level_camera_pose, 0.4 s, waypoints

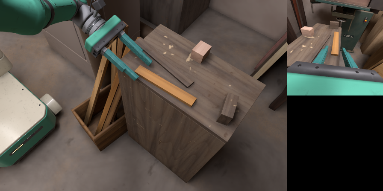R -9 557 411, 74 41 -54, -59 0 -81, 58. Camera 1248, 0 87 50, 100 0 0
R498639353574541446441500419058

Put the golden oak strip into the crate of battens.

R498640353574541446441500419018
